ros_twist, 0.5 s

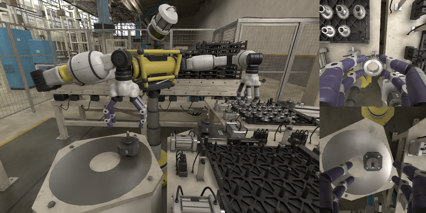R 515 -520 973, 0 0 -100, 61 79 0, 141, tips 29 -83 235, 29 83 235, -29 83 234, -29 -83 235. L 723 407 961, 1 2 -100, 78 -63 -1, 43, tips 30 35 232, 29 -34 232, -29 -44 234, -29 46 234. Camera 1236 -818 1341, -76 55 -34, 59 81 0

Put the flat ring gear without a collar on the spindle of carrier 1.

right_twist: {linear: {x: 0.000, y: 0.000, z: 0.000}, angular: {x: 0.00, y: 0.00, z: 0.00}}
right_gripper: {position: 0.140}
right_thumb: {thumb_x: 0.000, thumb_y: 0.000, thumb_z: 0.000}
right_index: {index_x: 0.000, index_y: 0.000, index_z: 0.000}
right_middle: {middle_x: 0.000, middle_y: 0.000, middle_z: 0.000}
right_ring: {ring_x: 0.000, ring_y: 0.000, ring_z: 0.000}
left_twist: {linear: {x: -0.053, y: -0.229, z: 0.023}, angular: {x: 0.00, y: 0.00, z: 0.00}}
left_gripper: {position: 0.028}
left_thumb: {thumb_x: 0.000, thumb_y: 0.000, thumb_z: 0.000}
left_index: {index_x: 0.000, index_y: 0.000, index_z: 0.000}
left_middle: {middle_x: 0.000, middle_y: 0.000, middle_z: 0.000}
left_ring: {ring_x: 0.000, ring_y: 0.000, ring_z: 0.000}
